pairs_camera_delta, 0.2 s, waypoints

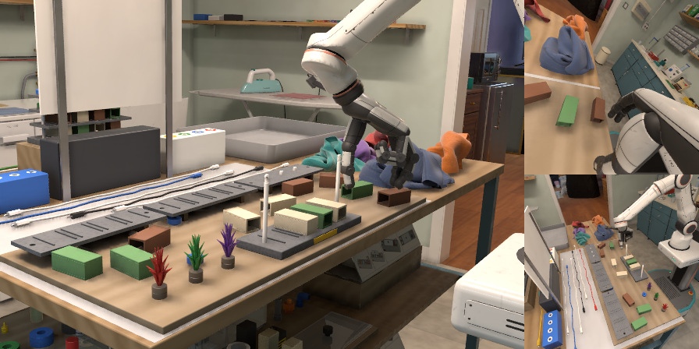R 242 10 1306, -3 98 19, 96 -2 27, 90, tips 21 11 177, 34 122 178, 9 122 178, -14 57 94, -31 56 84. Base. Camera 1233, 3 -97 -23

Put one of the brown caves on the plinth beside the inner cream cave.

position x=+26 y=-2 z=+27 rotation rx=+1.6 ry=-8.7 rz=-2.3 grip=+1 thumb thumb_x=+0 thumb_y=-1 thumb_z=+0 index index_x=+0 index_y=+0 index_z=+0 middle middle_x=+0 middle_y=+0 middle_z=+0 ring ring_x=+0 ring_y=+0 ring_z=+0 little little_x=+0 little_y=+0 little_z=+0 | base forward=+0 left=+0 turn_left=+0.0
